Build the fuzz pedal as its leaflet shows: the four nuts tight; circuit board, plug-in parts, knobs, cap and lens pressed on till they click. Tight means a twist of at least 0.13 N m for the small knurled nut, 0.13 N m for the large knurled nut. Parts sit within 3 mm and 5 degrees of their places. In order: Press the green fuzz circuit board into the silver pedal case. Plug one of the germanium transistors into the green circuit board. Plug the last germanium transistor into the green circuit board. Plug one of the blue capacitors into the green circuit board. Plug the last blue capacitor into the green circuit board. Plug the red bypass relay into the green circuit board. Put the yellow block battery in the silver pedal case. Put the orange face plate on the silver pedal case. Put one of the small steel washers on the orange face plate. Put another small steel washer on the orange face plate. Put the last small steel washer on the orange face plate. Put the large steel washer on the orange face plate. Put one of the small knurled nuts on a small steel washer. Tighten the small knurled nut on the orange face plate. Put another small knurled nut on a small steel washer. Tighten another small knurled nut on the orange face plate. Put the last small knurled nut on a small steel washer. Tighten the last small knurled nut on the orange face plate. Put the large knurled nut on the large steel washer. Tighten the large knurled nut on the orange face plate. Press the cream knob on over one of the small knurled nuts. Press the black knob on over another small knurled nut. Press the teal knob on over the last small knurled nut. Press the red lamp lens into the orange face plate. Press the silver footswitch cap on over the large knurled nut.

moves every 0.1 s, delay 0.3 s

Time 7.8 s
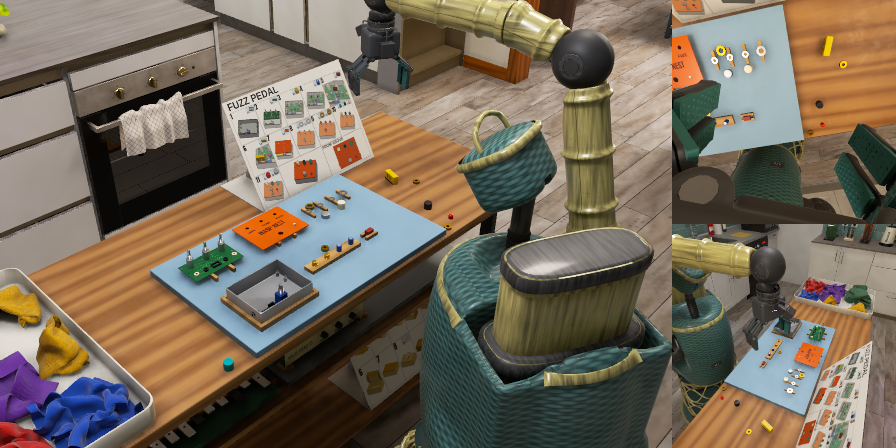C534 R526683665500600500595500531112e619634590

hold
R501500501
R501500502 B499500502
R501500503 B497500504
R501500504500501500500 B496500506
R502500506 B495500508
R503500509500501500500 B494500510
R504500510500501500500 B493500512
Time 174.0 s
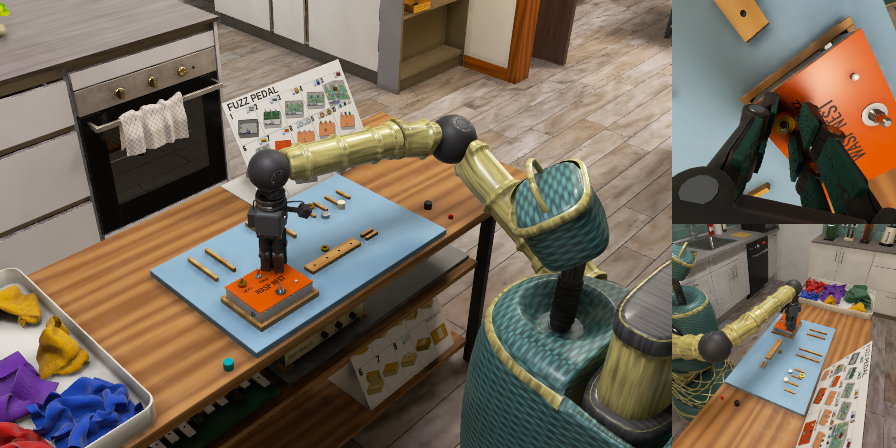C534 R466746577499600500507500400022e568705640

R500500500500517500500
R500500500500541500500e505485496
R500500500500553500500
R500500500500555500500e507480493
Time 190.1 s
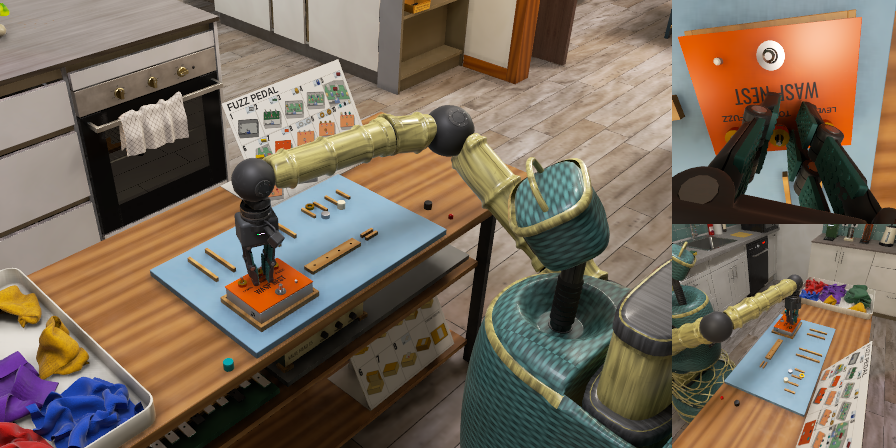C534 R460745566500600500408500461019e564691626

R500501500500500500507
hold
hold
hold
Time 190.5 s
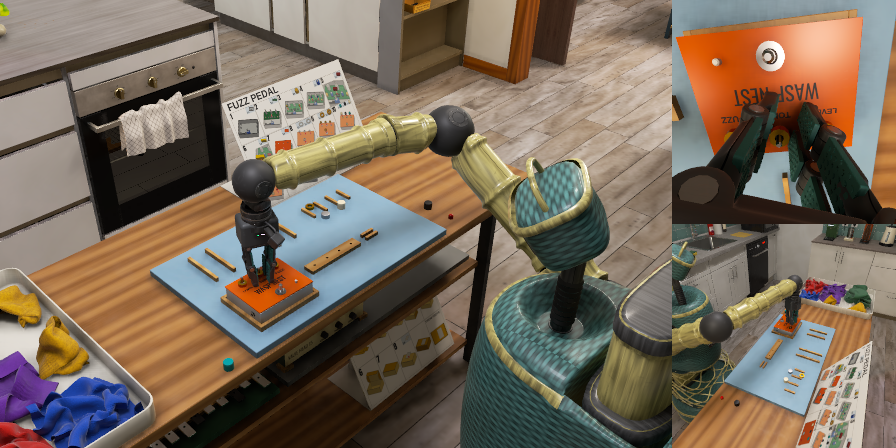C534 R460746566500600500408500461032e564691626

hold
R500499500500492500500
R499499502500478500500
R499500503500468500500e496515508
R499500503500465500500
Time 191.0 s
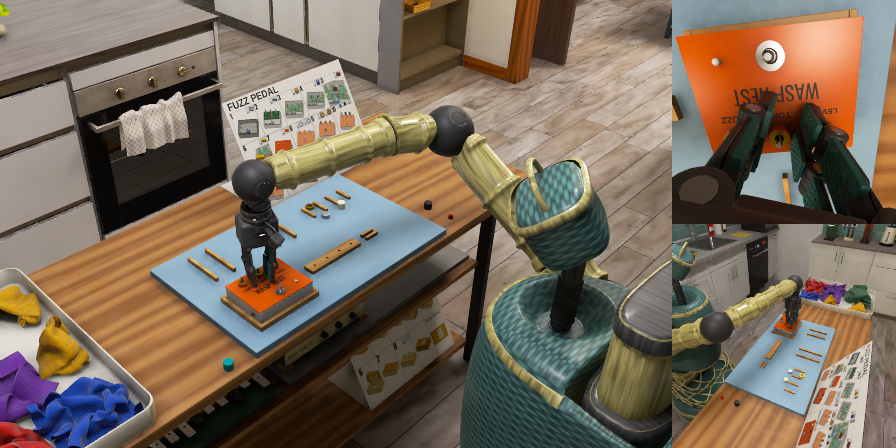C534 R460746566500600500410500457026e564691626

R499500502500465500500
R499500502500465500500e495515506
R499501502500465500500
R498501502500465500500e495515506
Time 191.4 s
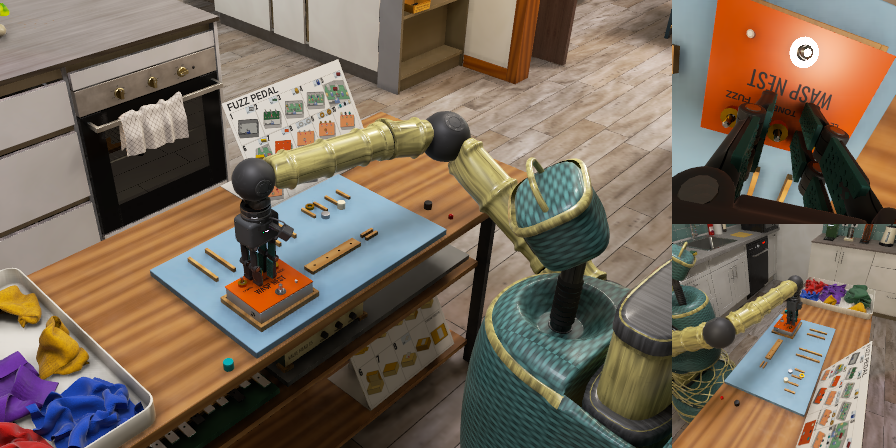C534 R460746567500600500436500423026e563696629

R499500501500465500500
R499500501500465500500e495514505
R499500502500466500500
R498500503500465500500e495514504
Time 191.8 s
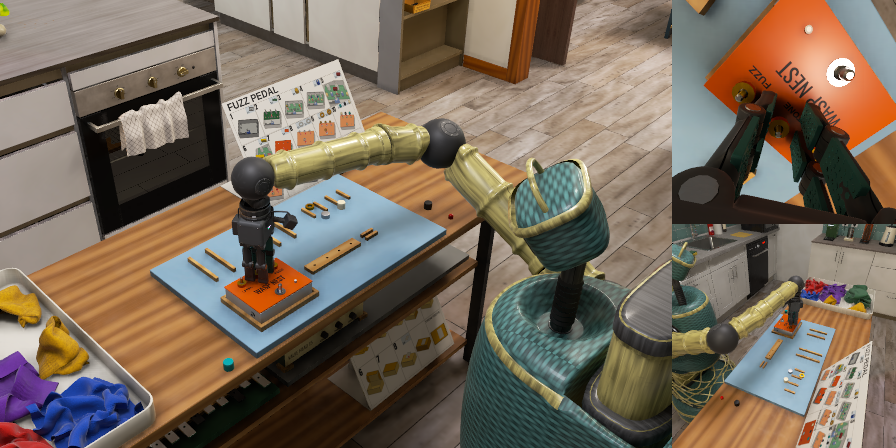C534 R459746568500600500489500401026e560703632

R498501502500473500500
R499501501500487500500
R500500501500496500483
hold
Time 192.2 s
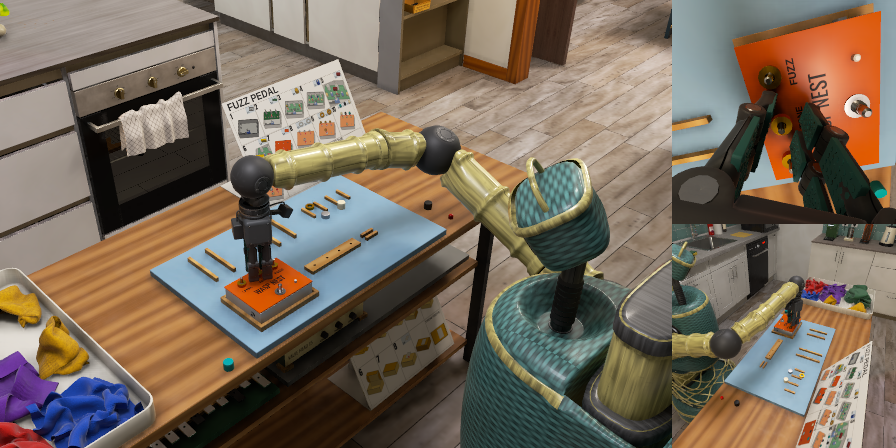C534 R458746569500600500536500407026e558708633

R500500500500511500500
R501500500500532500500e503490497
R501500500500547500500e505486496
R501500500500553500500e505483494
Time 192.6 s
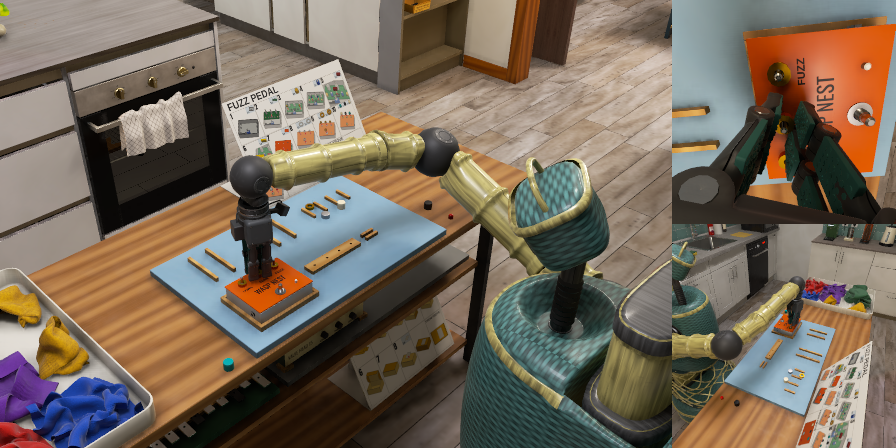C534 R458746569500600500538500408015e558709633

R501500500500555500500
R501500500500556500500e507479492
R501500500500555499500
R501500500500555499500e506479490
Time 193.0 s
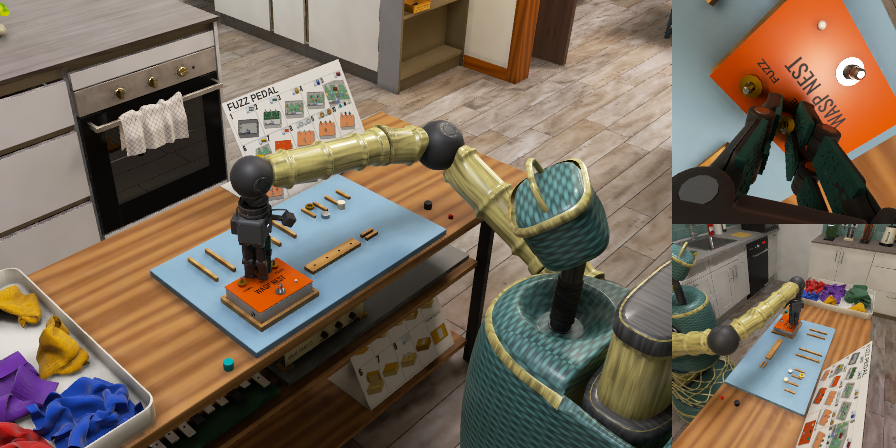C534 R458746569499600499461499408015e561701631

R501500500501556500500e506479489
R501500500501555500500
R501500500500555499500e507477486
R501500500500556499500
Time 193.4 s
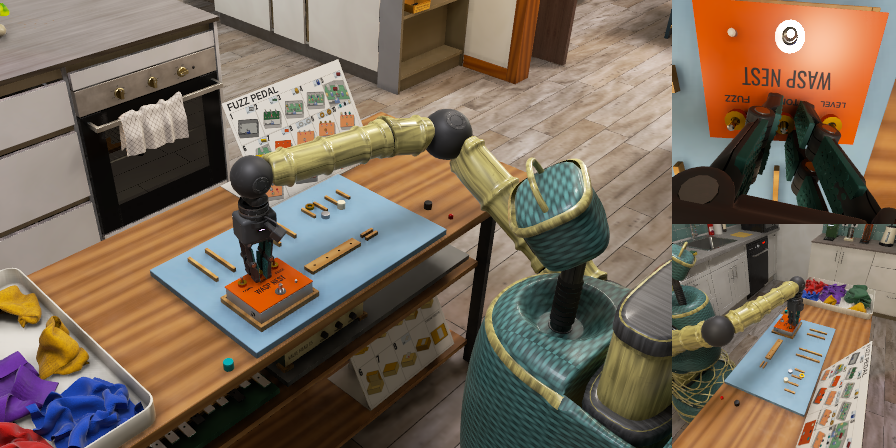C534 R458746569499600500406499465015e564692627

R501500500500557500500e507476483
R501500500501558500500
R501500500500558500500e506476479
R501500500501558499500
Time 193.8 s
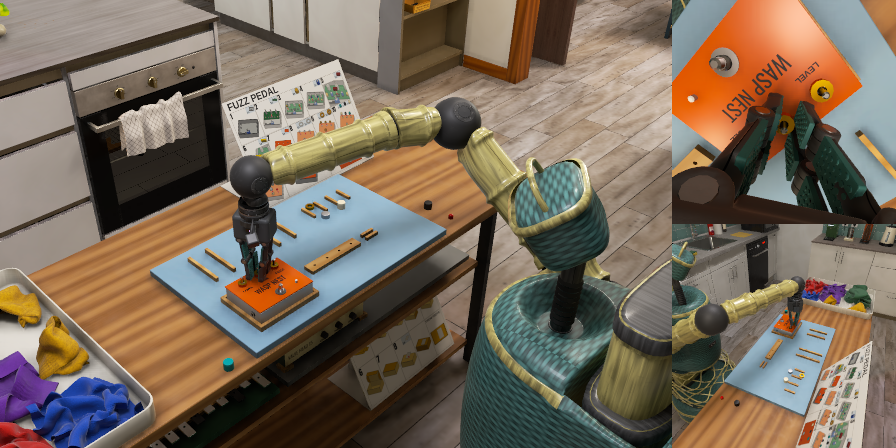C534 R458746569500600500411500545015e567682621

R501500500500558499500e505475474
R501500500500558500500e506476474
R501500500500559500500
R500500499501560499500e504476465
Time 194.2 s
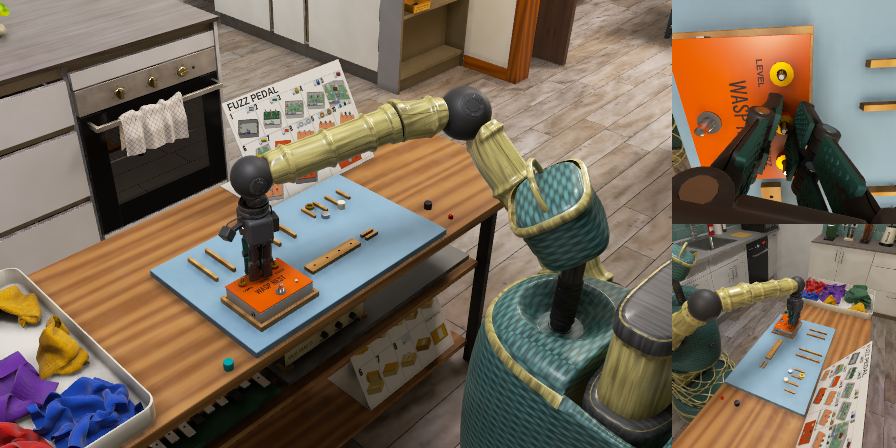C534 R458746569500600500476500597015e570672611

R500500499501560500500
R500500500500560500500e503478462
R500500500500560500500
R500500500500561500500e501482458
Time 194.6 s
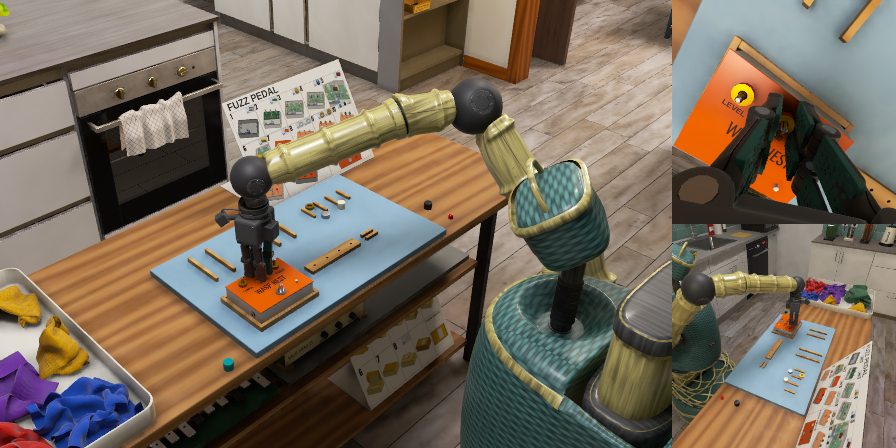C534 R459746569500600500560500580015e573661597

R500500500501561500500
R500500500501554500500e499488458
R500499500501532500500
R500499500501511500500
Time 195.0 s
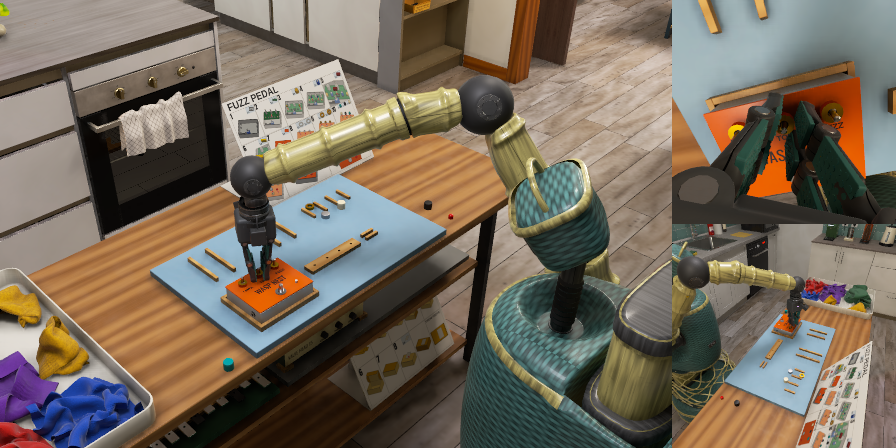C534 R459746569500600499600500502015e573653579

hold
R500499500500500500500
R500499500500499500514
R500500500500499500506
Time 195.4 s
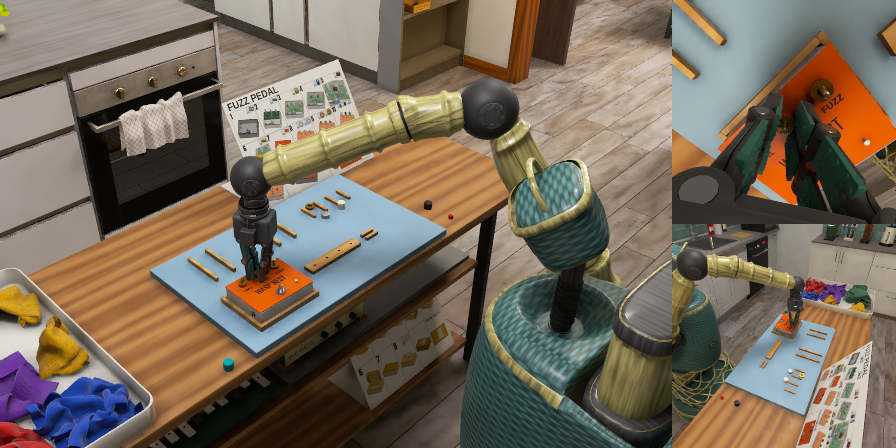C534 R459746569500600500596500474015e573652572

R500500500500493500500
R500500500500472500500
R500500500500451500500e501511539
R500500500500441500500
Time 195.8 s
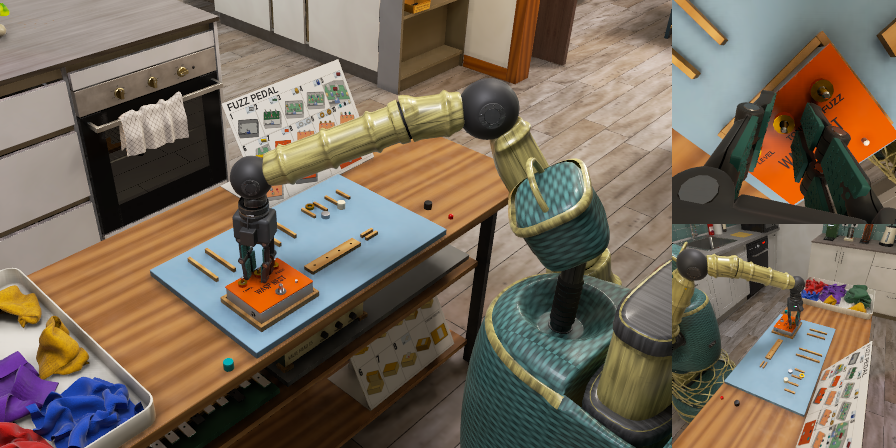C534 R458746569500600500598500478021e573652573

R500500500500440500500e498518544
R500500499500441500500
R500501501500441499500e496522539
R500500500500441499500
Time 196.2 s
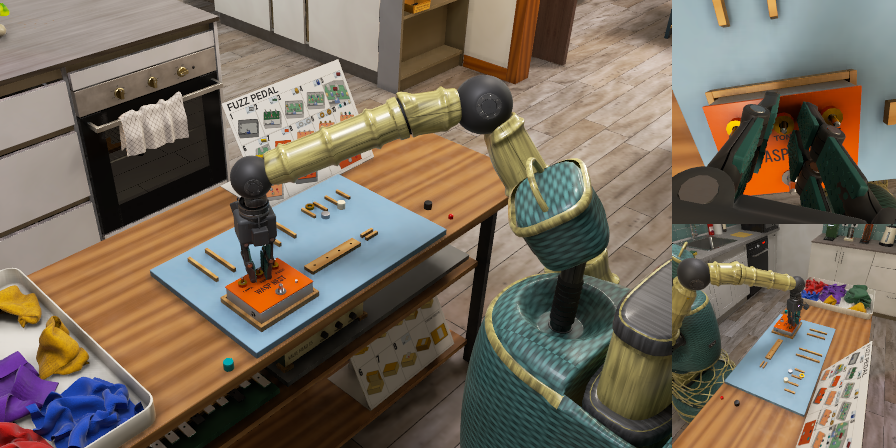C534 R459746569500600500584500555021e573658590

R500500500500440500500e495525535
R500500500500440500500
R500501500500441500500e494526530
R500500499500442500500
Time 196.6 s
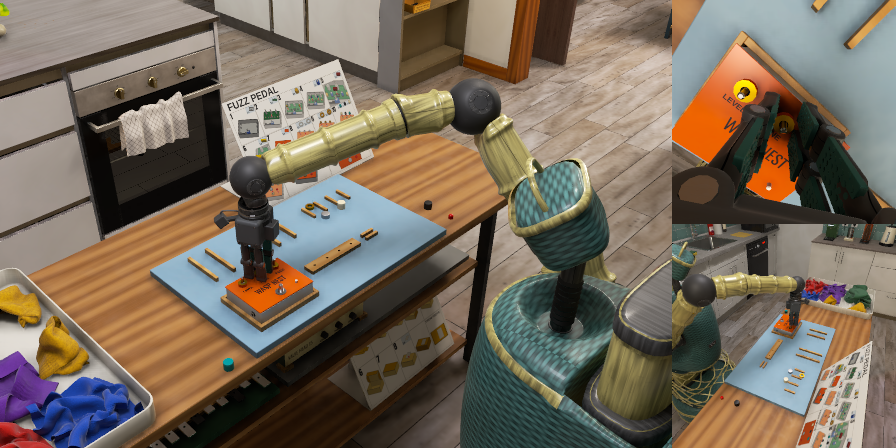C534 R459746569500600500521499598021e572665602

R500500500500443500500e493526524
R500500500500444499500
R500501500500444499500e492526519
R500500499500444500500
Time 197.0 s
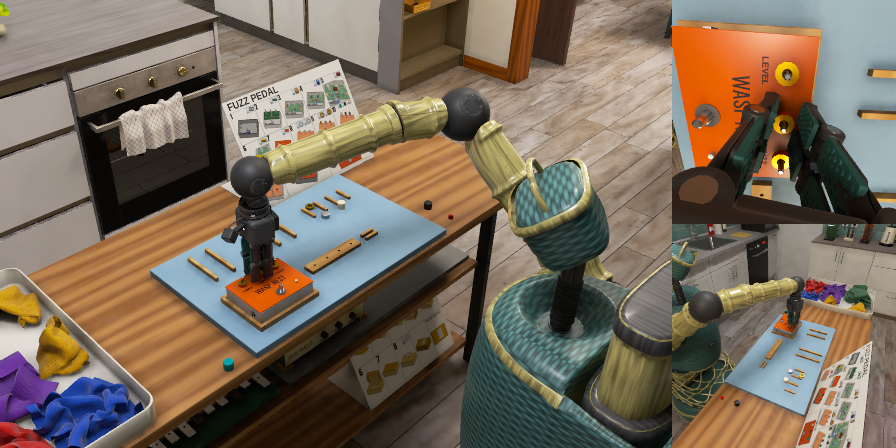C534 R459746569499600500430499572021e569678618

R500500500500445500500e493524516
R500500500500446500500
R500501500500446500500e492523513
R500501499500446500500
